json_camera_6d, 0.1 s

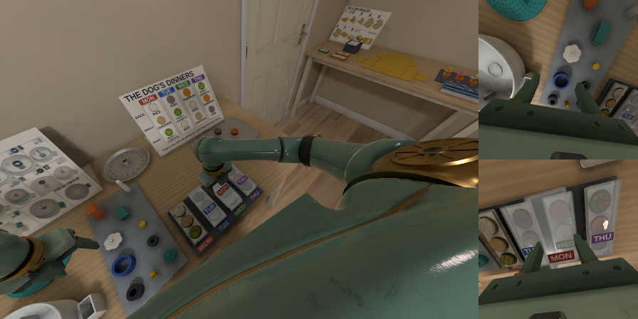R -78 99 605, 0 59 81, 70 -58 42, 58. L -414 254 408, -8 53 84, 64 -62 45, 69. Base. Camera 637, 0 -60 -80
{"right": {"position": [-0.078, 0.099, 0.605], "rotation": [-0.717, -0.560, 0.416, 0.697, -0.579, 0.423], "gripper": 0.058}, "left": {"position": [-0.414, 0.254, 0.408], "rotation": [-0.767, -0.570, 0.294, 0.637, -0.623, 0.453], "gripper": 0.069}, "base": [0.000, 0.000, 0.000]}

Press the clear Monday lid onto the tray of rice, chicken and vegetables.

{"right": {"position": [-0.115, 0.130, 0.583], "rotation": [-0.718, -0.559, 0.415, 0.696, -0.578, 0.426], "gripper": 0.048}, "left": {"position": [-0.462, 0.275, 0.389], "rotation": [-0.780, -0.539, 0.317, 0.623, -0.630, 0.463], "gripper": 0.069}, "base": [0.000, 0.000, 0.000]}
